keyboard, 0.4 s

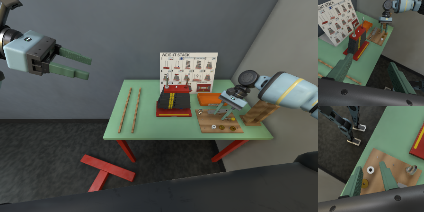R 325 460 339, -39 86 -31, -62 0 78, 35. L -212 155 285, 80 54 27, 31 1 -95, 74. Base. Head -7 49. Camera 587, 0 75 66, 100 0 0

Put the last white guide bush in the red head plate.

R> d11 f19 s4 q1
